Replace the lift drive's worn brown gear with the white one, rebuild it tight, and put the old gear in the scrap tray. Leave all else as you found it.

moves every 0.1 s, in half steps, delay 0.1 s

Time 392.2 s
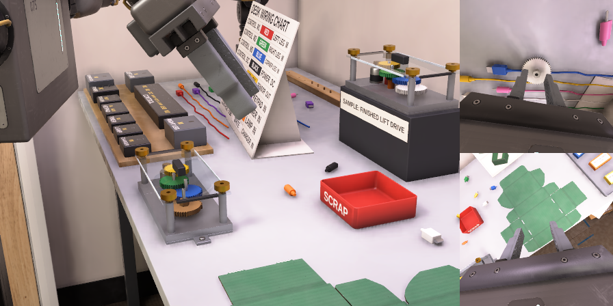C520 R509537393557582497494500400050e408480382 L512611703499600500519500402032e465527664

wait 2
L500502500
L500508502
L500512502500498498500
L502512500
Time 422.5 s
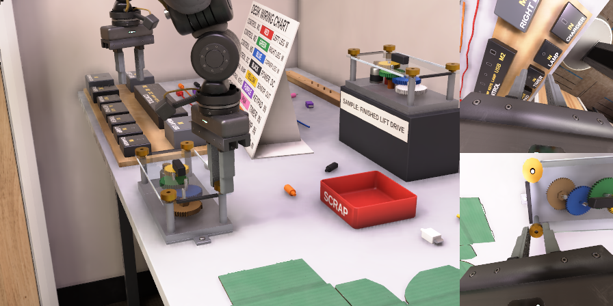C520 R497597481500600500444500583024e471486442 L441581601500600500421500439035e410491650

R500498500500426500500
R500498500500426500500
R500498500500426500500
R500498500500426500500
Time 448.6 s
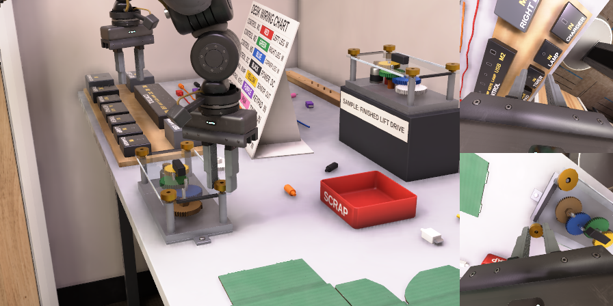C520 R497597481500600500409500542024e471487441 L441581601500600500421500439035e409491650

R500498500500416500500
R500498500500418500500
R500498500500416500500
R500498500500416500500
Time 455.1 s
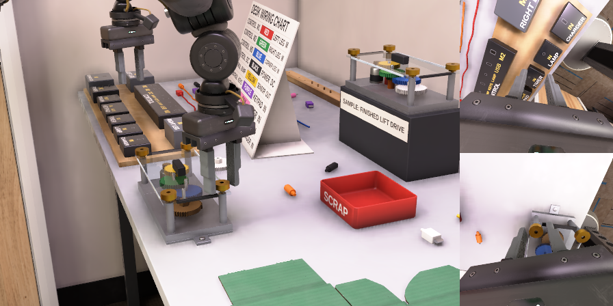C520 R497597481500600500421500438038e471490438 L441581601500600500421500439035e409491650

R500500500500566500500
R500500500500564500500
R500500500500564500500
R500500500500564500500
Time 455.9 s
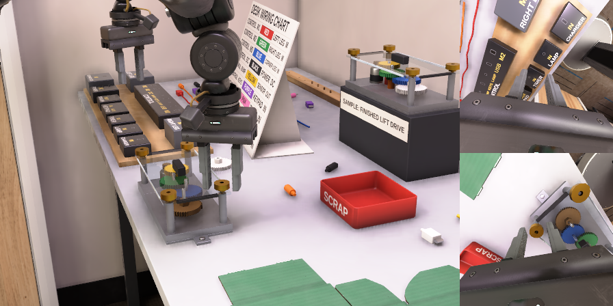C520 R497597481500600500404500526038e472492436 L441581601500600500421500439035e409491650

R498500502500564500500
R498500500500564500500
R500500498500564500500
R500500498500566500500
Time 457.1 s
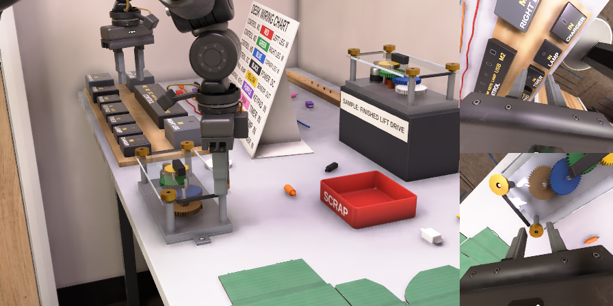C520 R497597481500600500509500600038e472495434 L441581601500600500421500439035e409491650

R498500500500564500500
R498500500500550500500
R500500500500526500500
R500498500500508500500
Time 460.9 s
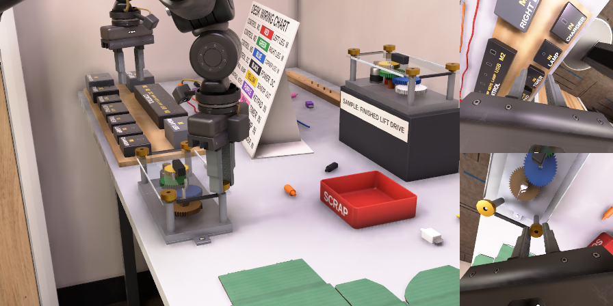C520 R497597481500600499545500589024e472496434 L441581601500600500421500439035e409491650

R500500502500418500500
R500500502500416500500
R500500500500416500500
R500500500500416500500
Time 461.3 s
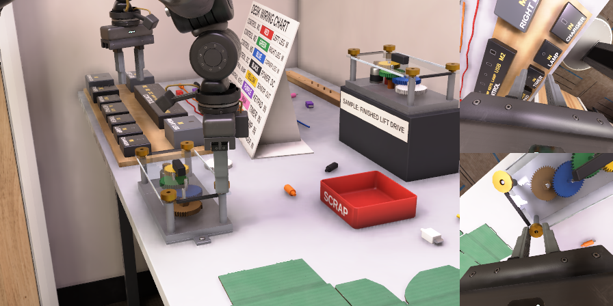C520 R497597481500600500489500599024e472493436 L441581601500600500421500439035e409491650

R500500500500416500500
R500500500500416500500
R500500500500416500500
R500500500500416500500
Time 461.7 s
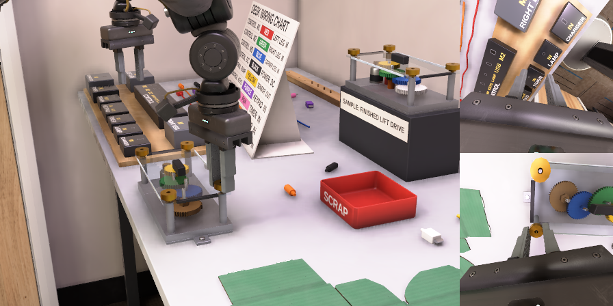C520 R497597481501600500435501576024e471490438 L441581601500600500421500439035e409491650

R500500500500416500500
R500500500500416500500
R500500500500416500500
R500500500500416500500
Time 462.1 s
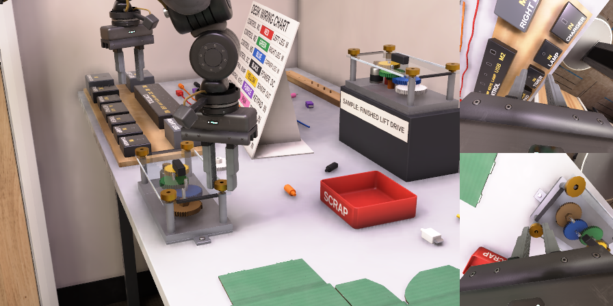C520 R497597481501600500403500526024e471488440 L441581601500600500421500439035e409491650

R500500500500416500500
R500500500500418500500
R500500500500416500500
R500500500500416500500
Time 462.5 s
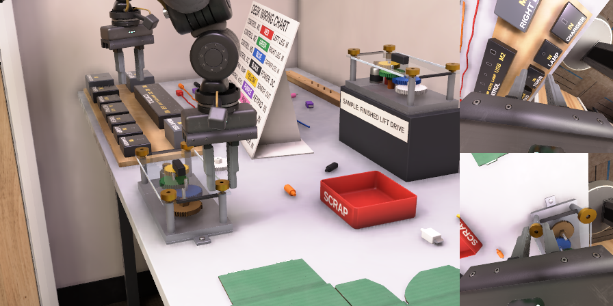C520 R497597481500600501406500467024e470486442 L441581601500600500421500439035e409491650

R500498500500416500500
R500498500500418500500
R500500500500436500500
R500500500500466500500
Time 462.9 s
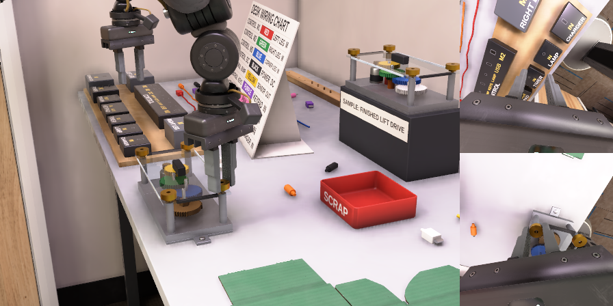C520 R497597481500600501440500420024e470485442 L441581601500600500421500439035e409491650

hold
hold
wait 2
R500498500e501506492
Re501508490
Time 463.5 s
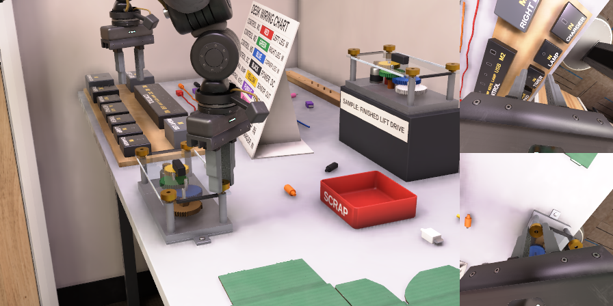C520 R497597481500600501447500415024e470485442 L441581601500600500421500439035e409491650

R500496500
R500500500
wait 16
R500500500500500500515
hold
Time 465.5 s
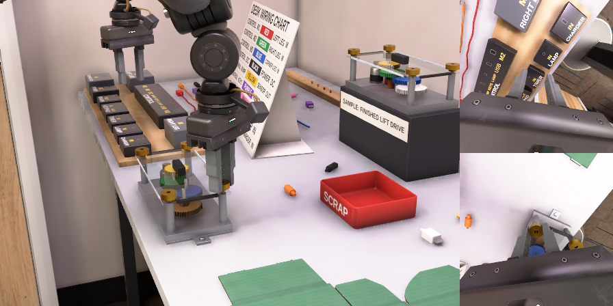C520 R497597481500600501447500415024e470487441 L441581601500600500421500439035e409491650

hold
hold
hold
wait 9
R500500500500514500500
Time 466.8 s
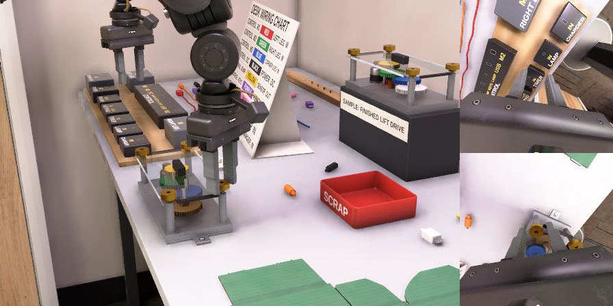C520 R497597481500600501447500415039e470487441 L441581601500600500421500439035e409491650

R500500500500538500500
R500500500500558500500
R500500500500564500500
R500500498500564500500
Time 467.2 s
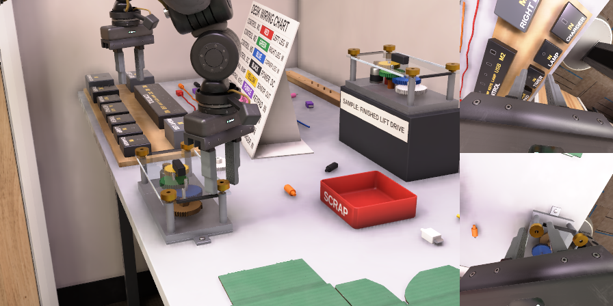C520 R497597481500600501429500430039e470487440 L441581601500600500421500439035e409491650

R500500500500566500500
R498500500500566500500
R498500500500564500500
R500498500500564500500
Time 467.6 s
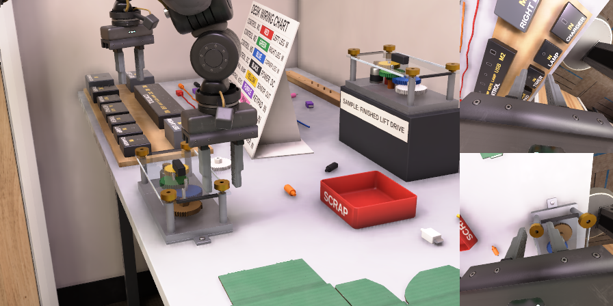C520 R497597481500600501405500470039e471488439 L441581601500600500421500439035e409491650

R500498500500564500500
R500500500500564500500
R498500500500566500500
R500500500500566500500
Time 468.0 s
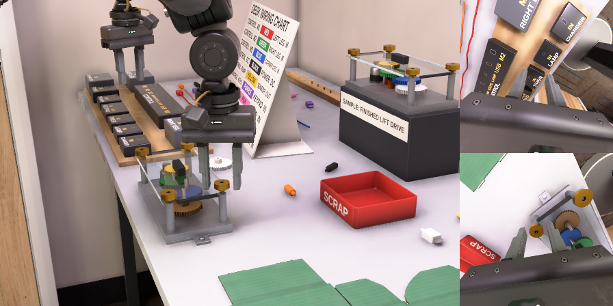C520 R497597481500600501402500521039e471490438 L441581601500600500421500439035e409491650

R500500500500564500500
R500500500500564500500
R500500498500564500500
R500500498500566500500
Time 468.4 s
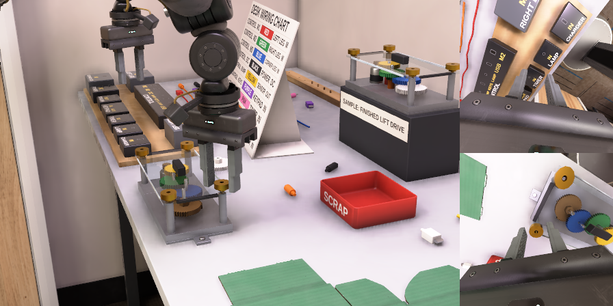C520 R497597481501600500419500558039e471490437 L441581601500600500421500439035e409491650

R500500500500564500500
R500500502500564500500
R500500500500564500500
R500500500498566500500
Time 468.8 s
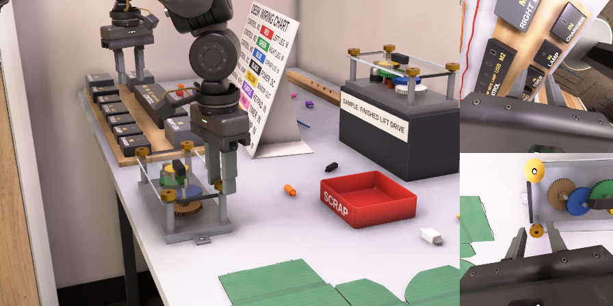C520 R497597481501600500453500588039e471492436 L441581601500600500421500439035e409491650

R500500500498566500500
R500498500500566500500
R500498500500564498500
R500500500500564500500
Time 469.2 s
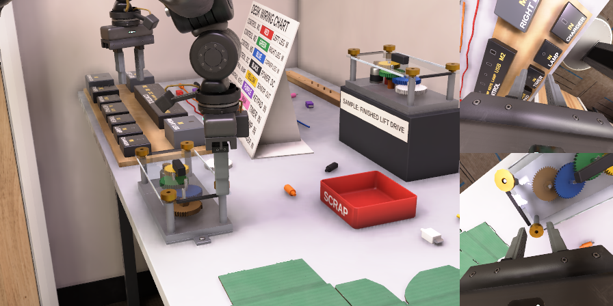C520 R497597481500600500499500600039e472493436 L441581601500600500421500439035e409491650

R498502500500564500500
R500500500500564500500
R500500500500550500500
R500498500500526500500
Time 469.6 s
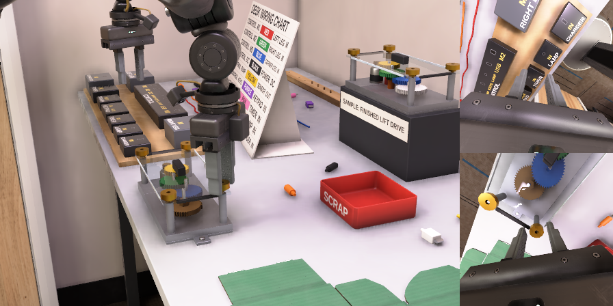C520 R497597481500600499543501590039e472494436 L441581601500600500421500439035e409491650

hold
hold
R498500500
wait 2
R500500500
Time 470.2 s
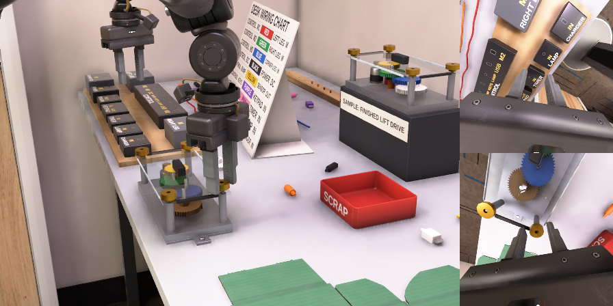C520 R497597481500600499553501585039e472494435 L441581601500600500421500439035e409491650

hold
hold
R500500500500500500496
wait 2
R500500500500500500496
hold
R500500500500500500496
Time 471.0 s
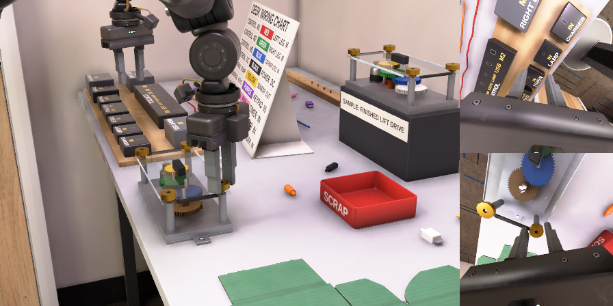C520 R497597481500600499553501585031e472494435 L441581601500600500421500439035e409491650

hold
R498500500500500500496
hold
R498498500500500500496
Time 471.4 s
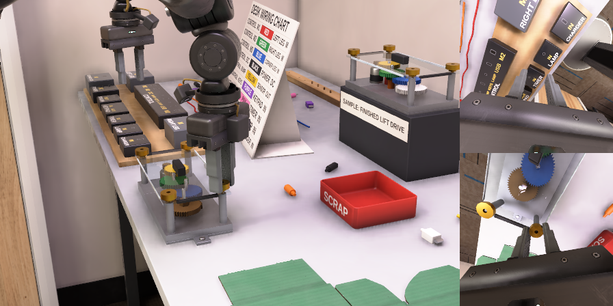C520 R497597481501600499553500585024e472494435 L441581601500600500421500439035e409491650

hold
hold
hold
hold
hold
hold
hold
hold
hold
R500498500
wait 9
R500498500500482500500
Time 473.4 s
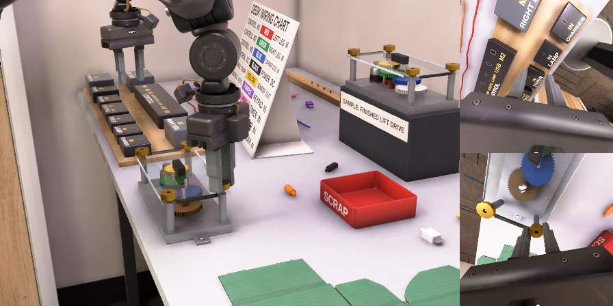C520 R497597481500600499553500585024e472494435 L441581601500600500421500439035e409491650

R500498500500450500500
R500498500500426500500
R500498500500418500500
R500498500500418500500
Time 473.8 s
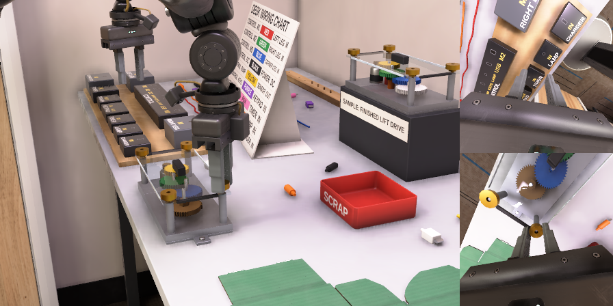C520 R497597481500600499526500597024e472492436 L441581601500600500421500439035e409491650

R500498500500416500500
R500498500500416500500
R500498500500416500500
R500498500500416500500
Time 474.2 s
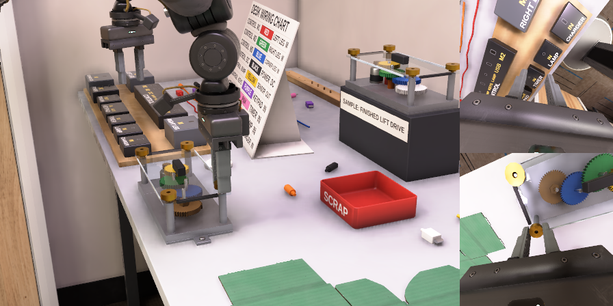C520 R497597481501600500460501592024e471489438 L441581601500600500421500439035e409491650

R498498500500416500500
R498498500500418500500
R498498500500418500500
R500498500500416500500
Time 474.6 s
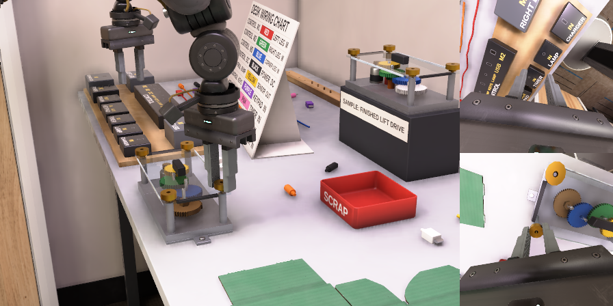C520 R497597481501600500420501560024e470487440 L441581601500600500421500439035e409491650

R500498500500416500500
R500498500500416500500
R500498500500416500500
R500498500500416500500
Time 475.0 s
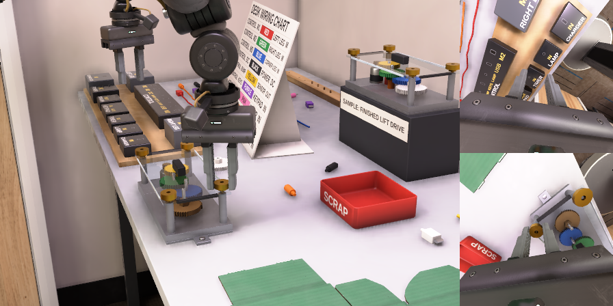C520 R497597481500600501400500496024e470485442 L441581601500600500421500439035e409491650

R500498500500416500500
R500498500500418500500
R500498500500418500500
R500498500500416500500
